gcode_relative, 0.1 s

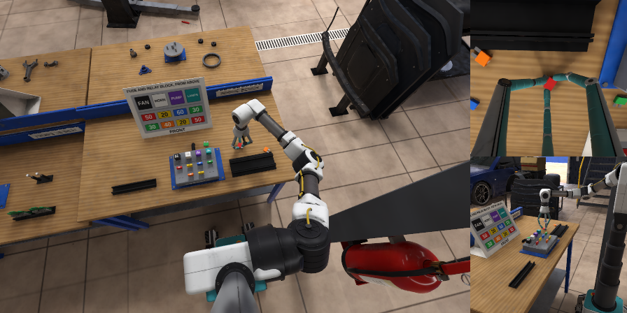R 592 -146 23, -1 1 -100, 46 89 0, 21, tips 0 -11 196, 18 7 198, -19 7 198. Base. Camera 37 -18 1137, 40 -7 -91, -18 -98 0

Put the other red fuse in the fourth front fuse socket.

G91 G1 X4.5 Y-3.5 Z-0.2 A0.1 B0.0 C2.0 S6.0
